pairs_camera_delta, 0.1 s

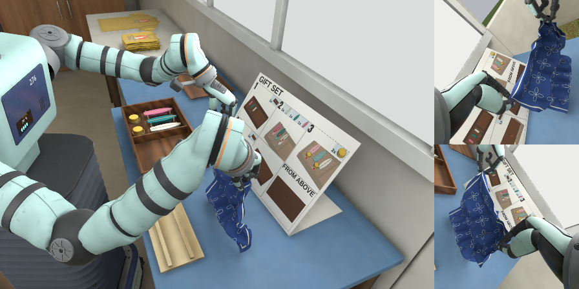R 53 83 597, -2 79 62, 67 -45 59, 0, tips 14 34 103, 15 43 104, 6 38 53. L 15 -56 772, -1 79 62, -97 -17 20, 0, tips 13 -33 103, 14 -44 104, 5 -38 52. Base. Camera 677, 2 -79 -62

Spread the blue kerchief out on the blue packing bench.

R: position x=+1 y=-27 z=-9 rotation rx=+0.0 ry=+6.6 rz=+5.3 thumb thumb_x=+0 thumb_y=+9 thumb_z=-4 index index_x=+1 index_y=-9 index_z=-4 middle middle_x=+0 middle_y=+0 middle_z=+0 | L: position x=-1 y=-31 z=-3 rotation rx=+0.0 ry=+2.5 rz=+2.0 thumb thumb_x=+0 thumb_y=-9 thumb_z=-3 index index_x=+1 index_y=+8 index_z=-3 middle middle_x=+0 middle_y=+0 middle_z=+1
